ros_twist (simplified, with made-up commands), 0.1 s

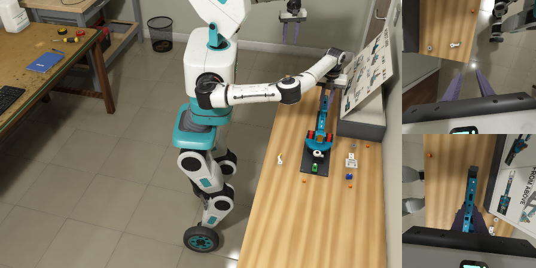R 547 -29 990, 0 1 -100, 98 -17 0, 21. L 401 419 1064, 0 0 -100, -98 -17 0, 44. Base. Camera 218 -1494 2110, -12 74 -67, 99 13 -4

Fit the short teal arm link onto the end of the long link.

right_twist: {linear: {x: -0.010, y: 0.009, z: 0.000}, angular: {x: 0.00, y: 0.00, z: 0.00}}
right_gripper: {position: 0.000}
left_twist: {linear: {x: 0.000, y: 0.000, z: 0.000}, angular: {x: 0.00, y: 0.00, z: 0.00}}
left_gripper: {position: 0.044}
cmd_vel: {linear: {x: 0.000, y: 0.000}, angular: {z: 0.00}}
